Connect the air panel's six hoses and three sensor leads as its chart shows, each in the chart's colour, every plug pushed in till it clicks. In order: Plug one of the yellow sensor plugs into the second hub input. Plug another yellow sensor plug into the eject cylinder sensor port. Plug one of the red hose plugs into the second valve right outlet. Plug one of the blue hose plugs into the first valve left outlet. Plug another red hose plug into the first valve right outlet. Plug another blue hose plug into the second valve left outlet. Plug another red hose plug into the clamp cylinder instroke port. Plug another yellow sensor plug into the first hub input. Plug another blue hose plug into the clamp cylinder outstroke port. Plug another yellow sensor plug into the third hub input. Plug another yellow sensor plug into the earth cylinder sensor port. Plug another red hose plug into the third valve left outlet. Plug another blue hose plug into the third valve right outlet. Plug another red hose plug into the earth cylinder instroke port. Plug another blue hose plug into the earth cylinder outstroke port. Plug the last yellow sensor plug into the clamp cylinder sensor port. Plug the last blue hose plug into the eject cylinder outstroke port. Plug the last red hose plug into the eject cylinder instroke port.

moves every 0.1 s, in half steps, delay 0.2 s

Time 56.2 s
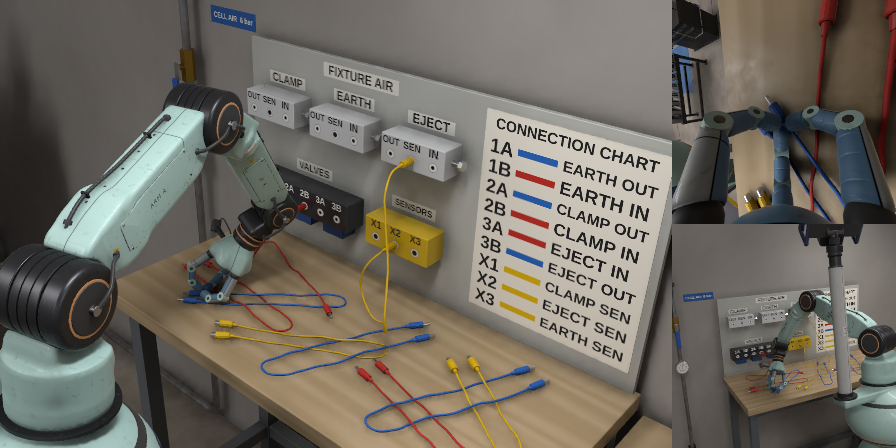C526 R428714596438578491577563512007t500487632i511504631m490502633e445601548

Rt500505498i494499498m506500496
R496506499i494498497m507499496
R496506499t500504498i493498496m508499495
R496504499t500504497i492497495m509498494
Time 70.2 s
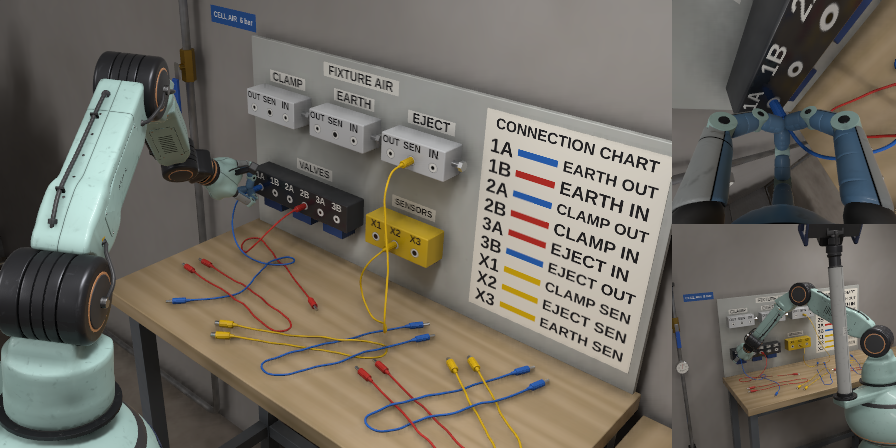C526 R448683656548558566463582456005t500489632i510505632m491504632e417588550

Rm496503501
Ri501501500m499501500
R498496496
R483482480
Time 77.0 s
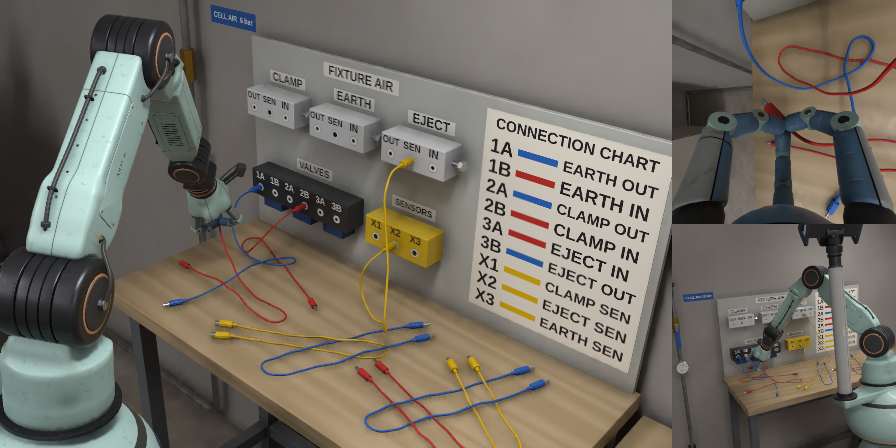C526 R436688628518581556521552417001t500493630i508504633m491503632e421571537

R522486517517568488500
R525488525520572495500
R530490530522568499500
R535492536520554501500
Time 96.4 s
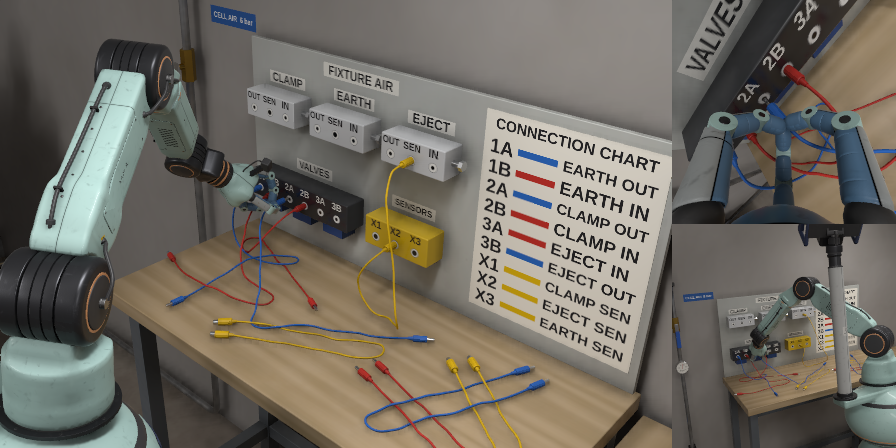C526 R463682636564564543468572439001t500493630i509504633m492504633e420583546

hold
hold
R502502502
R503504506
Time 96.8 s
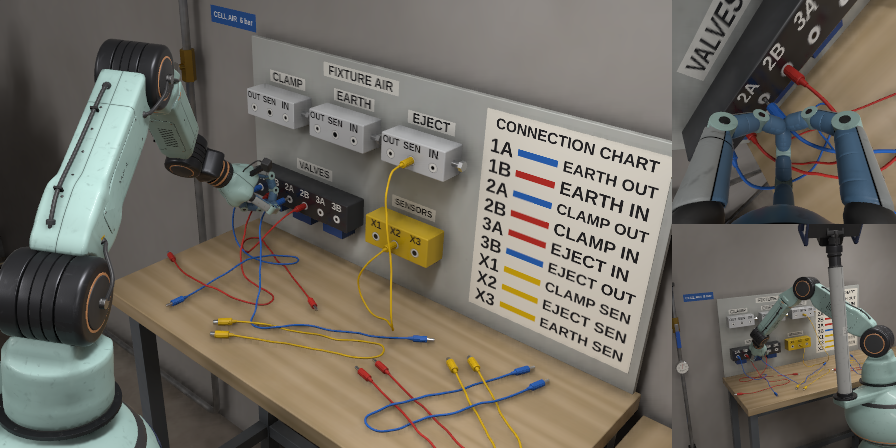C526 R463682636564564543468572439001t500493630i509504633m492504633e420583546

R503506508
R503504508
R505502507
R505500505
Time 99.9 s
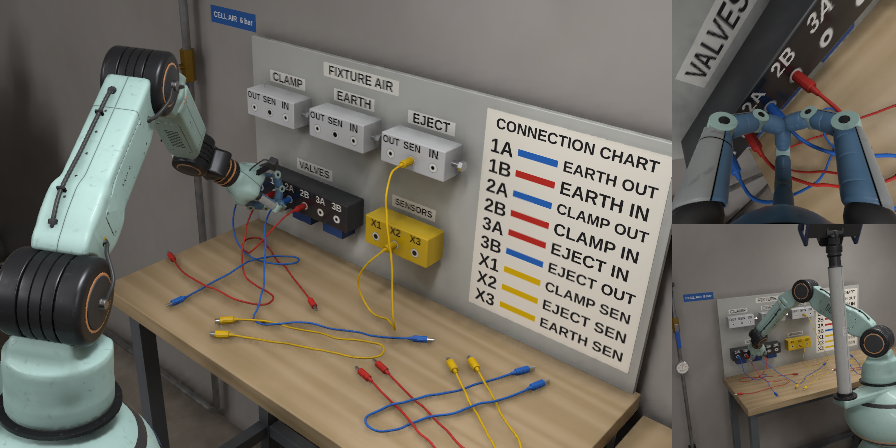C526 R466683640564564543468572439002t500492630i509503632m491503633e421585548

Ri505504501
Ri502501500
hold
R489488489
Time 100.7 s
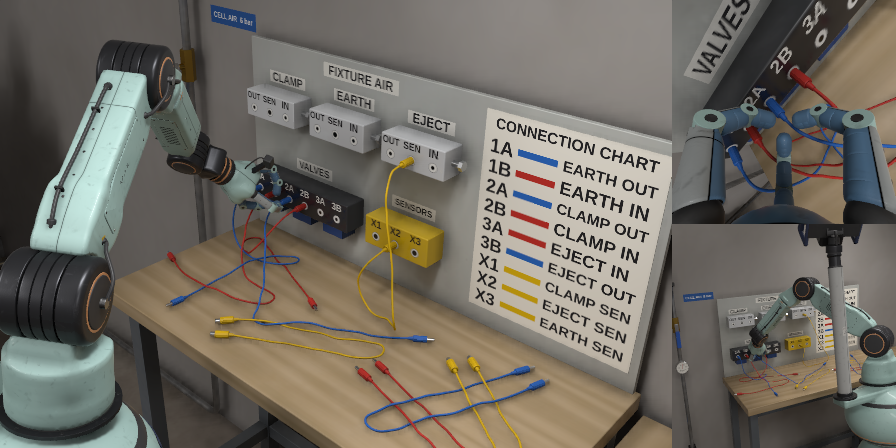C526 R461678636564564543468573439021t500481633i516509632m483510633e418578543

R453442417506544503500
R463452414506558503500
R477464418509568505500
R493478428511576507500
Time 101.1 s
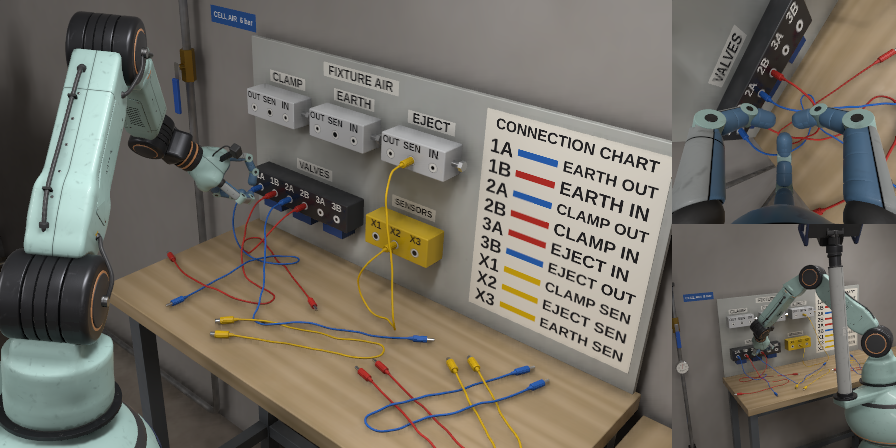C526 R450664616573563525450575456021t500481633i516509632m484510633e411568535

R510496440511580507500
R524514451511584507500
R537530461511582507500
R551544469511580507500
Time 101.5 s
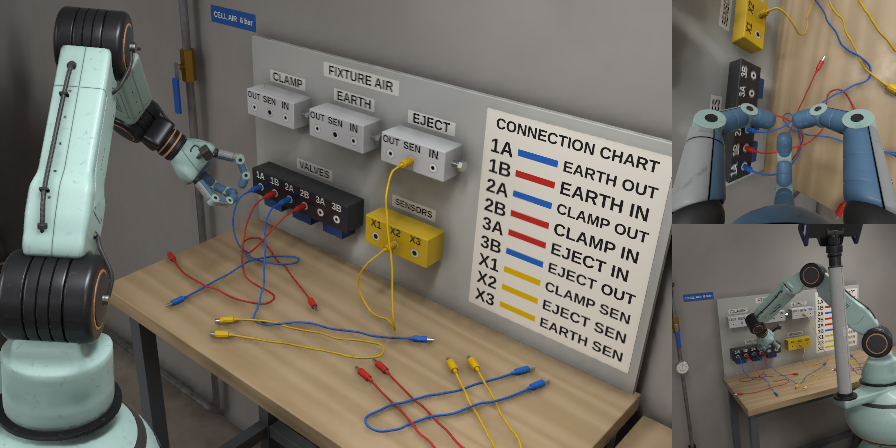C526 R451662602574567489433574498021t500481633i516509632m484510633e411571538

R560558478513578506500
R567572487513574506500
R572582495511566505500
R575592504509558505500
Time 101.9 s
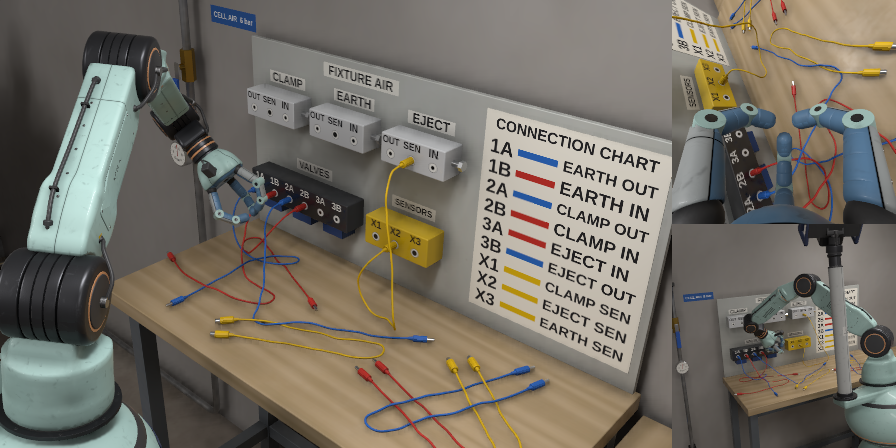C526 R462675596554573457441569543021t500481633i516509632m484510633e422586548

R574598513508548503500
R566600512506536501500
R553598505504522501500
R534574502502510502500
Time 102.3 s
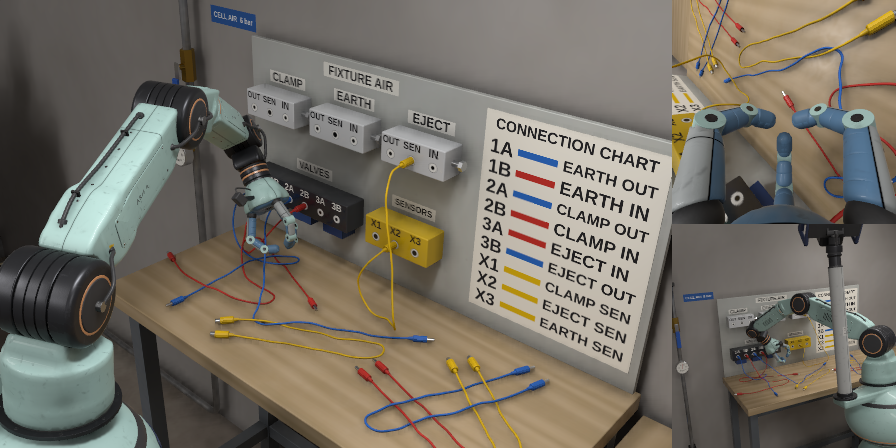C526 R476693597535576445458565564021t500481633i516509632m484510633e435612555

R514536502502502500500
hold
hold
hold
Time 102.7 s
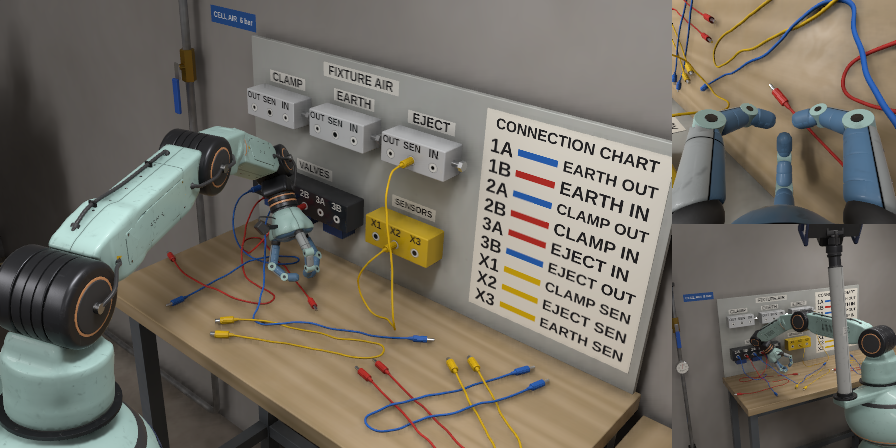C526 R482705598530577444463564568021t500481633i516509632m484510633e438623556

hold
hold
hold
R498498500
hold
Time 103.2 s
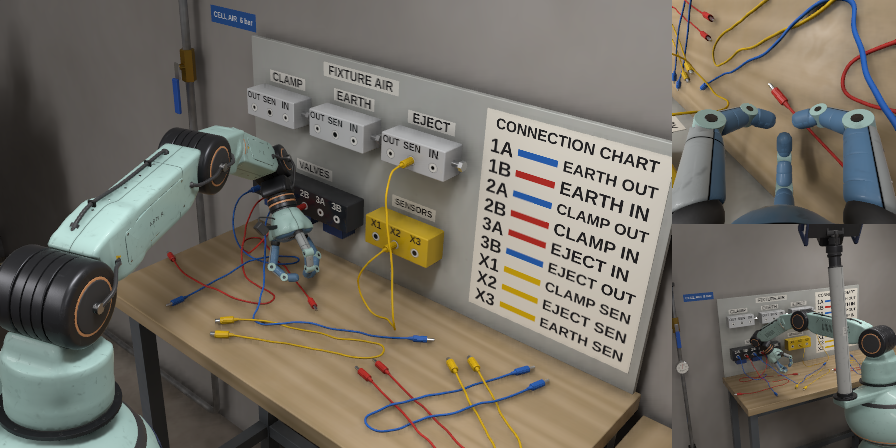C526 R482705598531577444463564568021t500481633i516509632m484510633e438623556

hold
hold
R508514485
R514530470
R516534468
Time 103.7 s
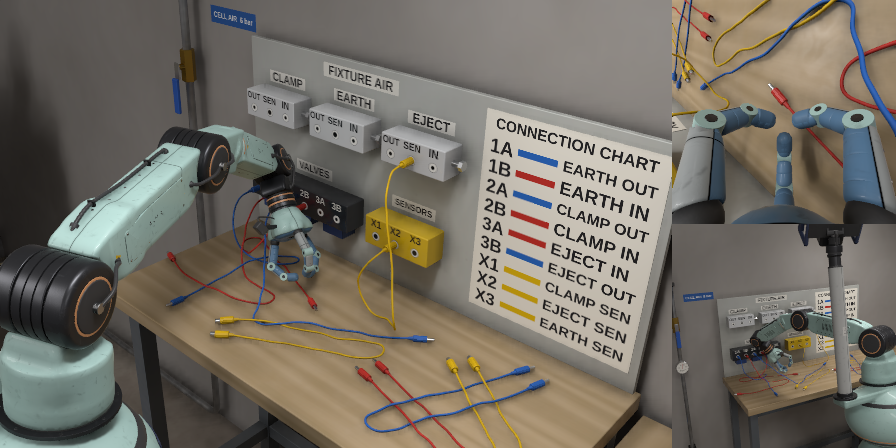C526 R482706597531577444463564568021t500481633i516509632m484510633e438622556

R513530476
R508526485
R505522493
R502514498
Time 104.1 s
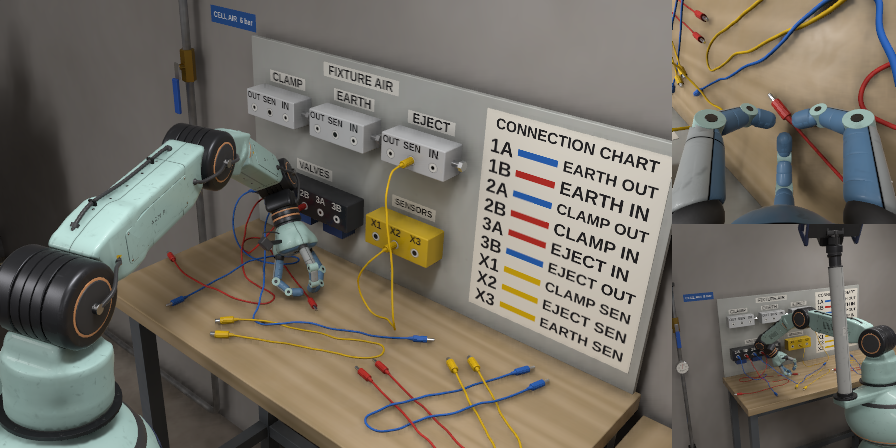C526 R485712591531577444463564568021t500481633i516509632m484510633e441621555

hold
Rt500505500i496500501m504499501
Ri496500501
Rt500505500i496500501
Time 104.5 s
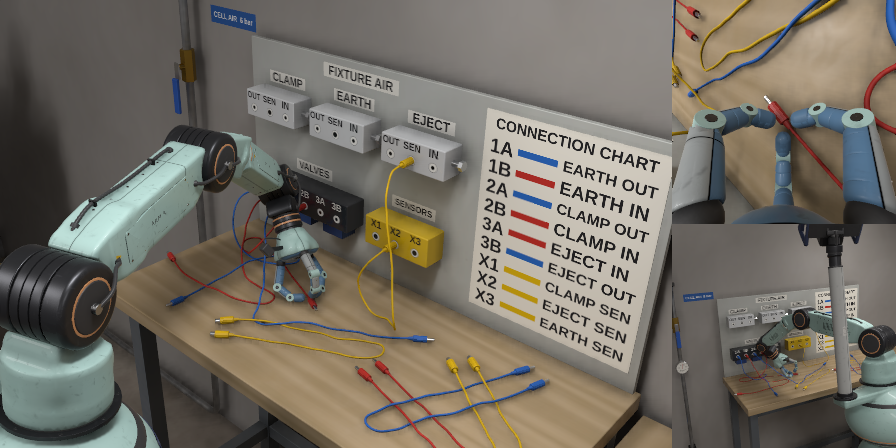C526 R485714591531578445463563568019t500481633i516507632m485508632e441621555

Rt500504500i495499500m505499500
Rt500504500i495499500m505499500
Rt500504500i495499500m505499500
R502506498t500499500i499502500m505498500
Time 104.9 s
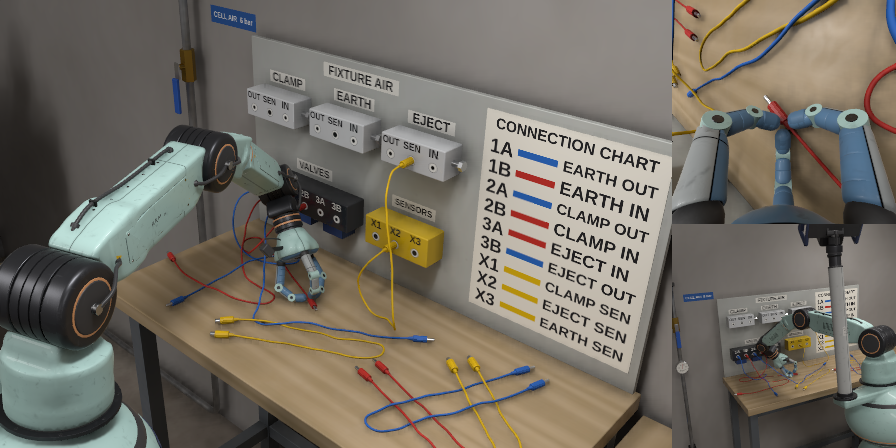C526 R485714591530578445463563568008t500488632i512505632m490505633e441621555

R502506498t500499500m505498500
Rt500502499i497500498m503499498
R502504498t500505498i494498497m504498496
R502502498t500505497i493498496m505498495
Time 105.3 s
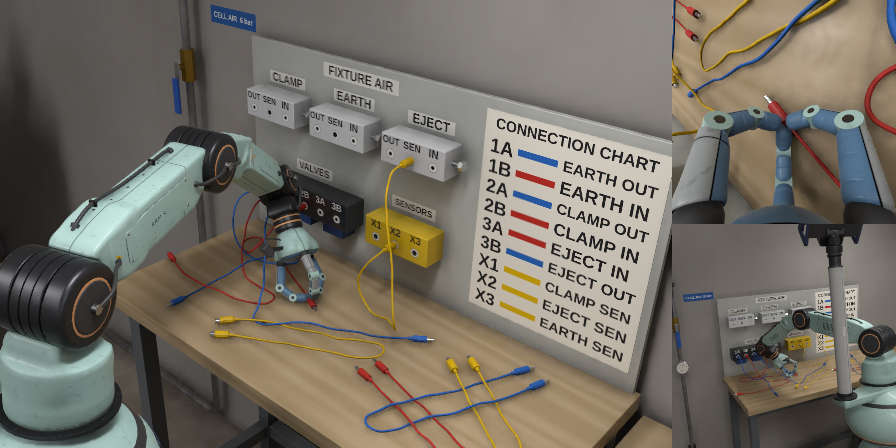C526 R485714591530577444463563568006t500487633i512505632m493503634e441621555

R502502498t500505497i492497496m506497494
R502498498i492496495m507496493
R500490500i491495494m509496492
R500476500t500503499i492496495m508497494
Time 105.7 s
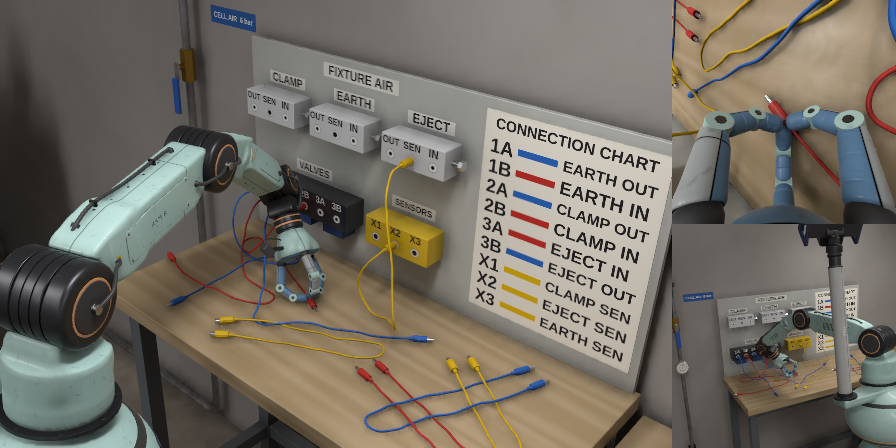C526 R485714591530577444463564568003t500491630i510505632m492503633e441621555

R500458500i493498496m507498495
R500458500
hold
hold
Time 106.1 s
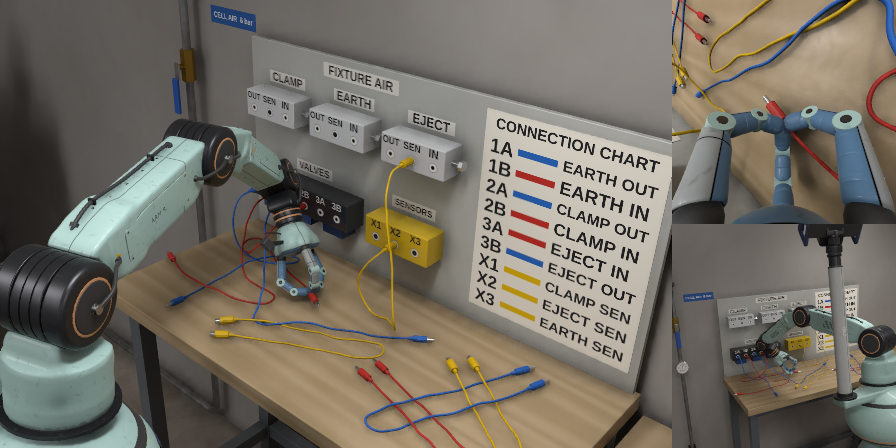C526 R485707591531577444463564568002t500492630i510504632m492503632e441615554

R500500500
hold
R497474492500496500500
R493430479500492500500
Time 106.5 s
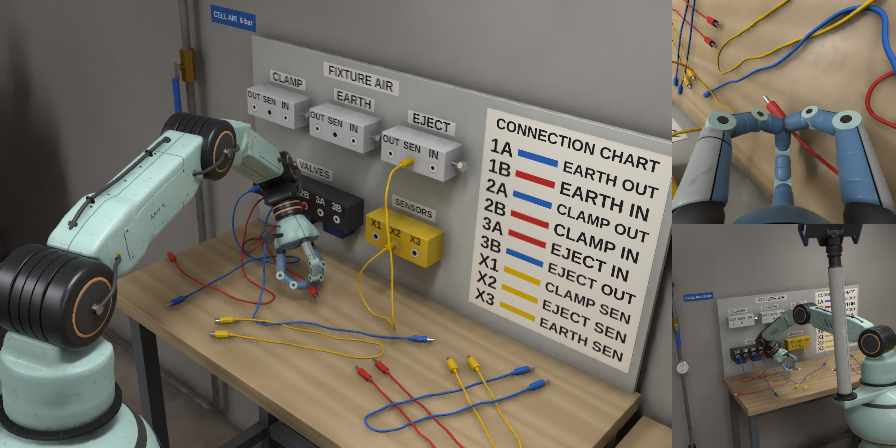C526 R485706591531577444463564568002t500492630i510504632m492503632e441615554

R484392468498486500500
R475380459496480499500
R467378462496472499500t500503499i492497495m509497494
R459376467494464499500i491496494m509496493
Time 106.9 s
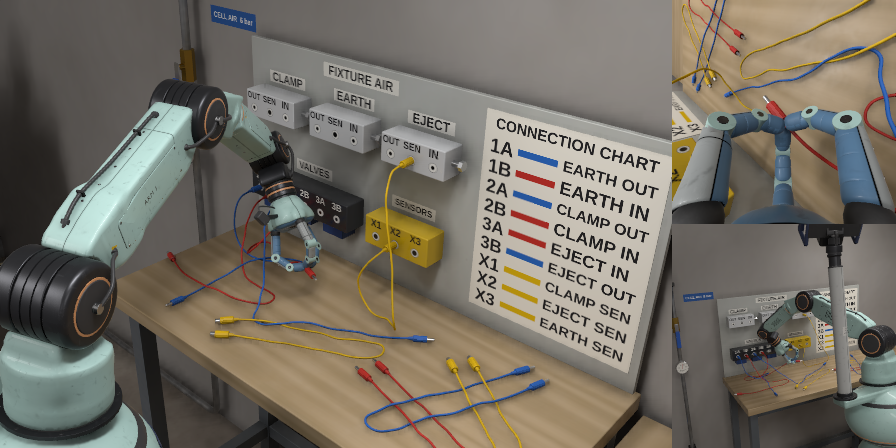C526 R481683583538576448455565562002t500492630i510504632m492503632e437593547

R453380476492456497500t500504498m510496493
R444384487489448495500i490496493
R436394500489440495500
R429404515487430496500
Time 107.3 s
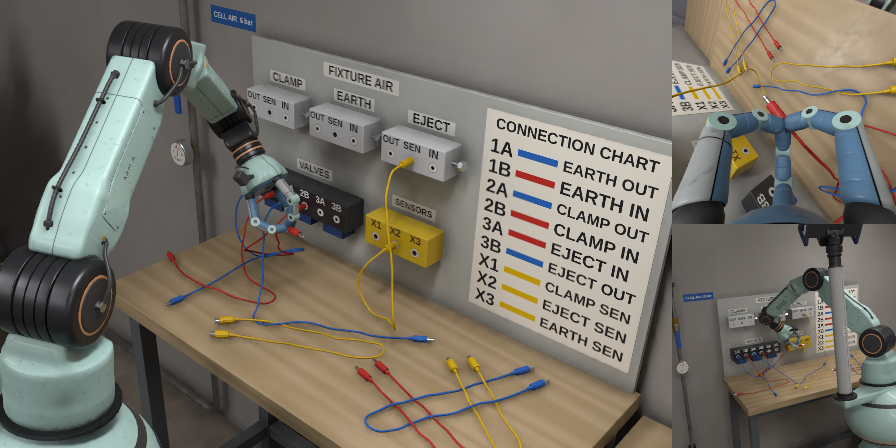C526 R473661580554573459441568543001t500493630i510504632m492503633e426569533

R427416530487424496500
R429430543487422496500
R437446557487422496500
R443456574487420496500
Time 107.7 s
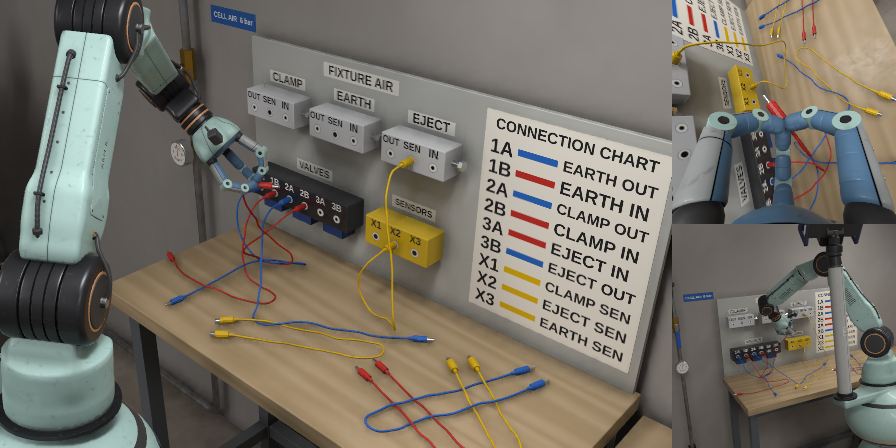C526 R458642586572569488431572500001t500493630i509504632m492503633e415555519

R457470588487420496500
R475480602489424495500
R496490609492432497500
R516498611494444497500
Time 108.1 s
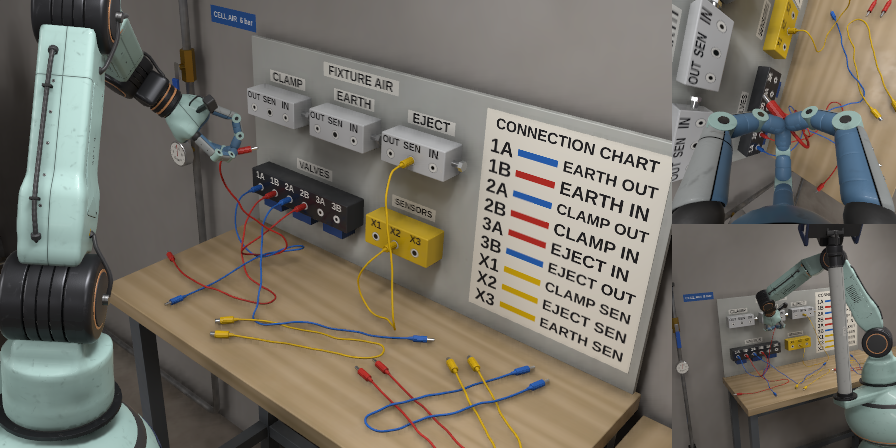C526 R448635606571567524447572455001t500493630i509504632m492503633e412552514

R533502603496458499500
R542504589498472498500
R545504569500484500500
R547502554
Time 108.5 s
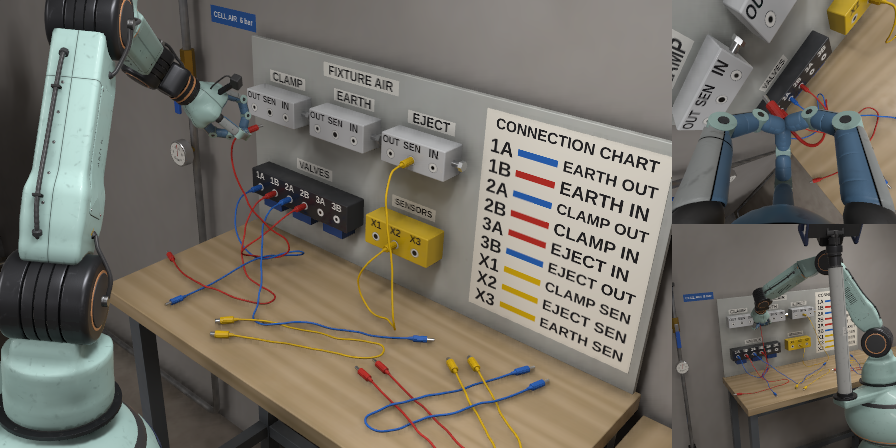C526 R454635630560567543467570437001t500493630i509504632m492503633e415557522

R537500536
R518502518t500503499i492496495m509496494
Rt500502499i492497495m508496494
R502500500502500500500i493497495
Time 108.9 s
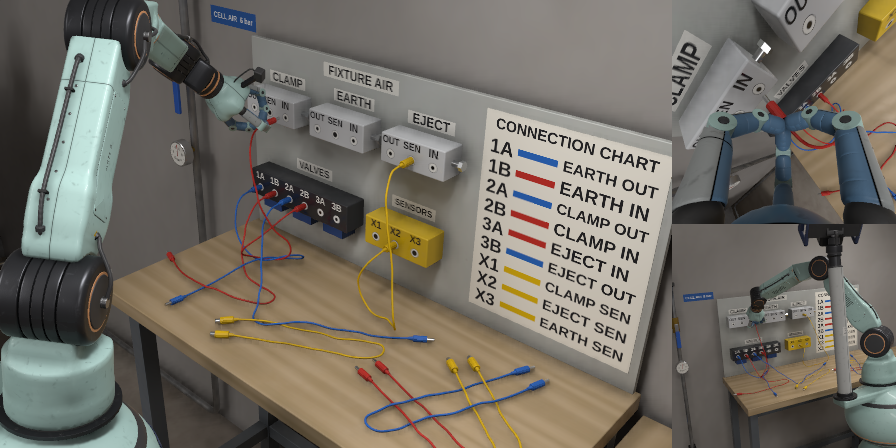C526 R460635636559567544468570436001t500493630i509504632m492503633e418562527

Rm508497494
hold
hold
R504496503500502500500
R509494507
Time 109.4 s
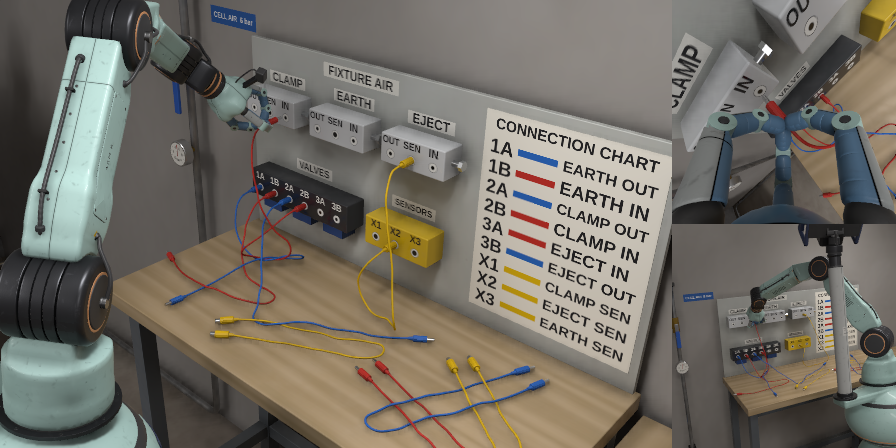C526 R460635636559567545468571437001t500493630i509504633m492503633e418562527

R507496505500502500500
hold
hold
R500500500
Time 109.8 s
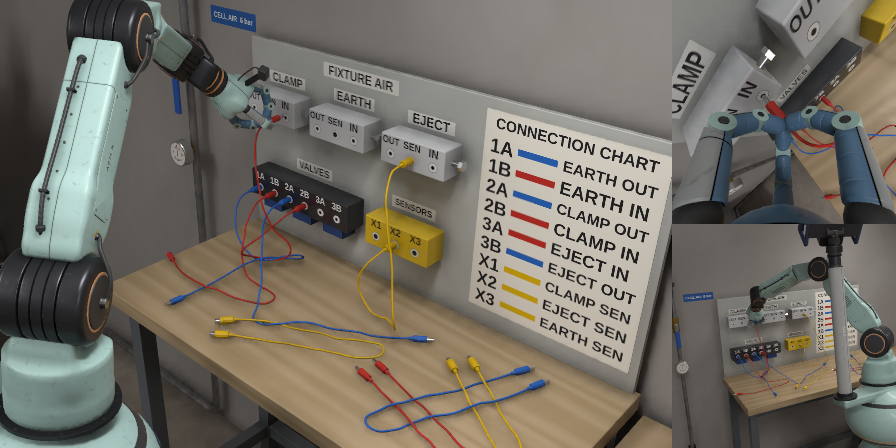C526 R462634637560567544467571437001t500493630i509504633m492503633e418562528

hold
R500502502
R502502504
R503504506
R503506508
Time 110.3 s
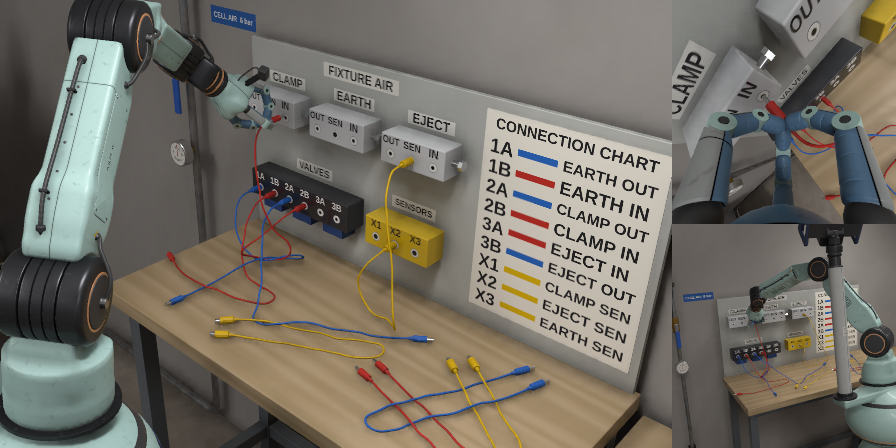C526 R462635637560567544467571437001t500493630i509504633m492503633e419563529

R505504507
R507500505
R504498503
hold
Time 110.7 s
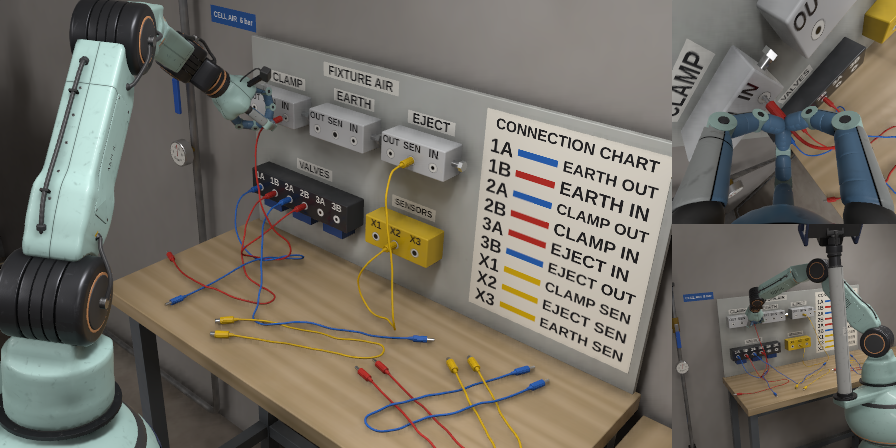C526 R463635639560567544467571437001t500493630i509504633m492504633e419564530

Rt500503498i491496494m509496493
Rt500504498m510495493
Ri490495493m511495492
R504500503
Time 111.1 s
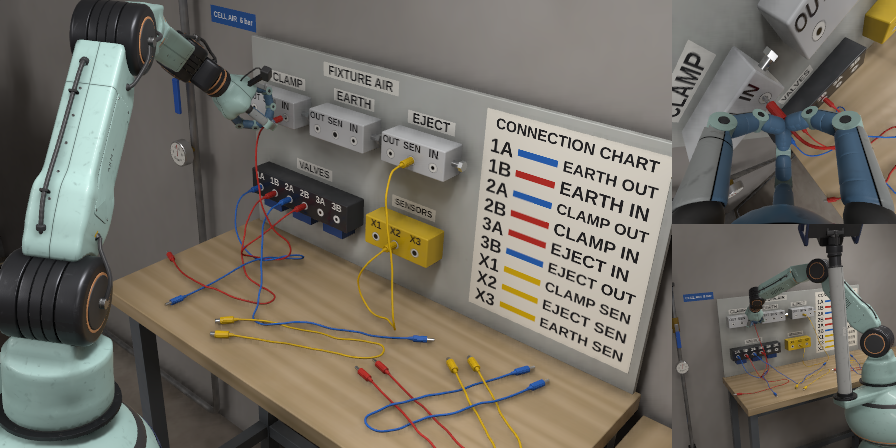C526 R463635639560567544467571437001t500493630i509504633m492504633e419564530

R509500507
R512500513
R516500516
R518500518
R521502522
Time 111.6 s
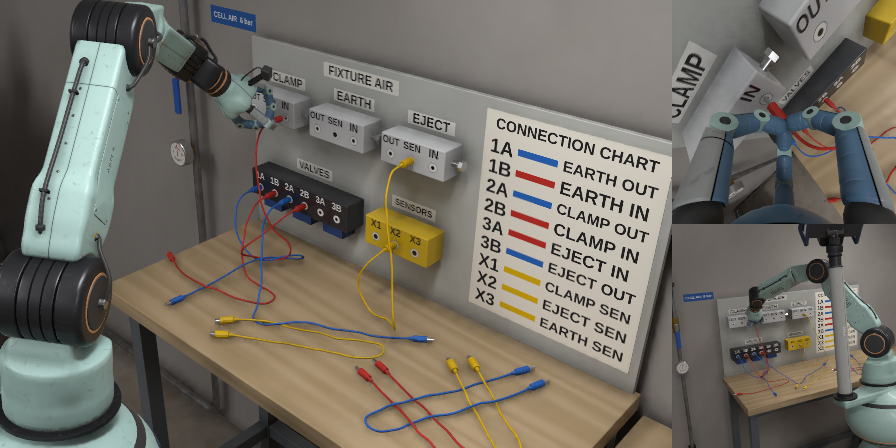C526 R463635640560567544467570437001t500495629i509507632m492506633e419565531

R523502523
R527504525m511491493
R530504526t500498501i494492497m508493495
R532504526t500497502i495492498m508492495
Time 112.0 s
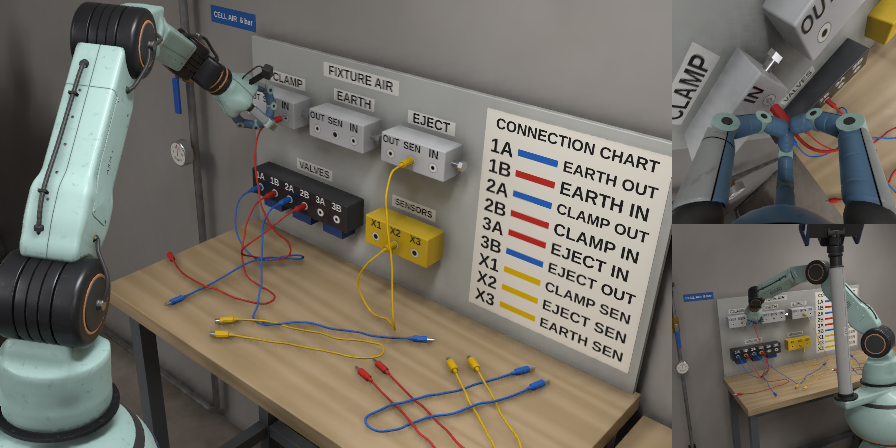C526 R463635641560567543467570437004t500496629i509511631m490509634e419566532

R529502520m510490493
Rt500501500i496497498
R500500498i495496497m507494495
R493500491t500501499i495495496m508494494
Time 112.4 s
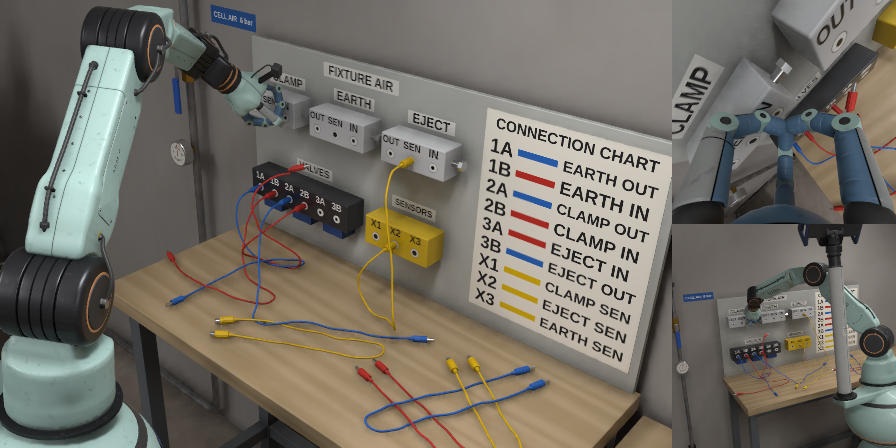C526 R467635644560567544467571437000t500495630i507505631m493506633e421568534

R486500486t500503499i494496496
R484498484t500504498i493496495m509494493
R489500489
Rt500505497i492496494m510494492
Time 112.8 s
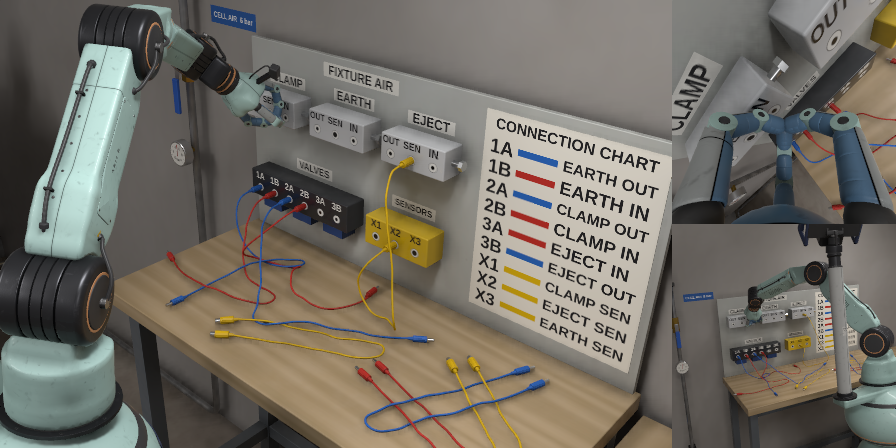C526 R466635642560567544467571437000t500493631i507504631m494504633e420566532

hold
hold
R500500498
R497500494t500504498i493496495m508495493
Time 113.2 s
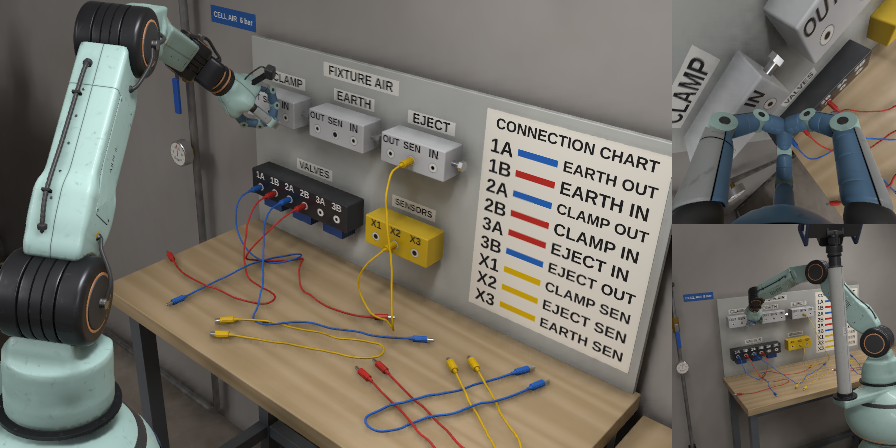C526 R465635641560567544467571437000t500493631i506504631m494504633e420565531

R488500487t500498500i499499498m502499497
R482500482t500491501i506504500m494503499
R481500478t500489502i509505501m490505500
R483500480
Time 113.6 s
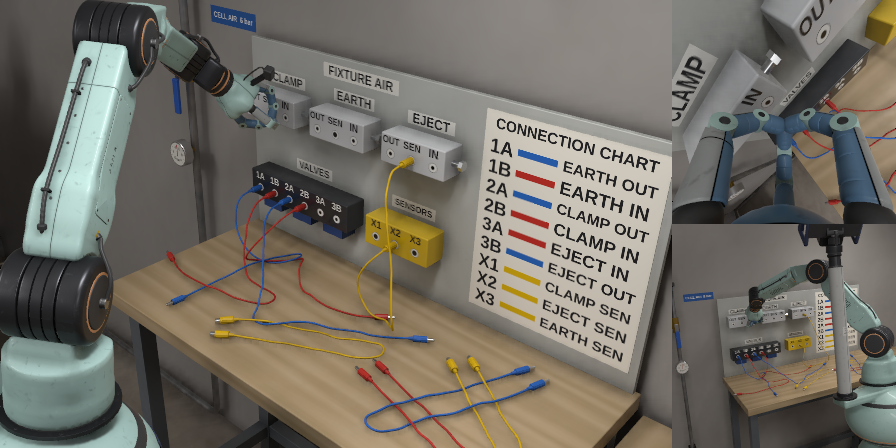C526 R462635638560567544467571437001t500491631i507504631m493504632e419564529

R486500488
R491500493
Ri501501500
R500500498
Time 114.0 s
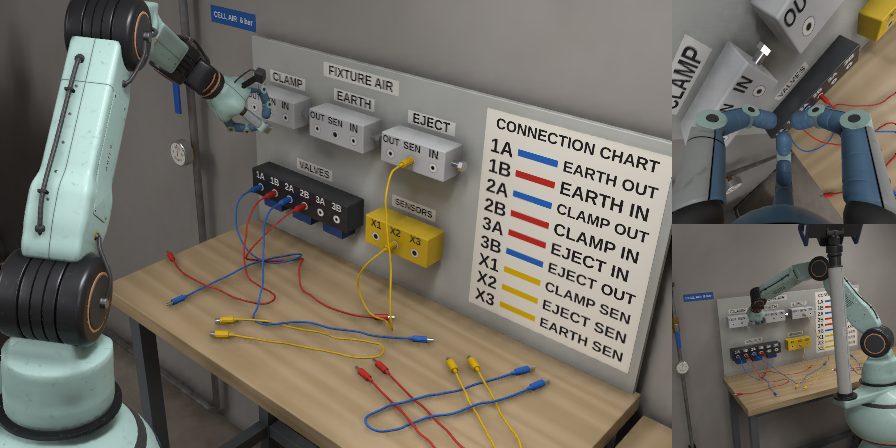C526 R459635635560567544467571437019t500482633i515509632m484509633e418561527

hold
hold
R510508466508532513500t500505500i496497500m505498500
R520516433517564526500
R529526426520576530500t500505500m505498500
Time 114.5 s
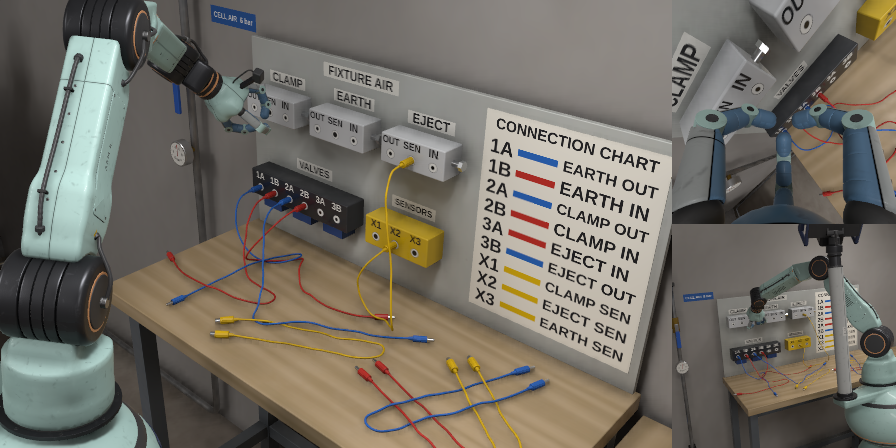C526 R460635634560567543464571439020t500482633i515509632m484509633e418561526

R535536431520576530500t500505500i496498500m505497500
R540546438518578530500t500505500i496498500m504497500
R545550442518578530500t500505500i496498500m504497500
R547554446518578530500t500505500i496498500m505497500
